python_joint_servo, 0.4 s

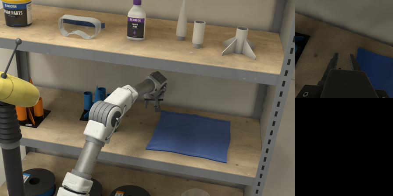R joints -31 36 -7 61 30 56 -46, 604 391 61, 29 53 -80, 88 -48 0, 32. Torso joints 118. Camera -306 -872 930, 51 72 -47, 83 -55 6
arm.servo_j([-0.535, 0.620, -0.115, 1.063, 0.518, 0.970, -0.798])
arm.gripper.move(0.032)
torso.move(0.118)

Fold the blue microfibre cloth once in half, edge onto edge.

arm.servo_j([-0.551, 0.804, -0.227, 0.763, 0.447, 1.015, -0.505])
arm.gripper.move(0.035)
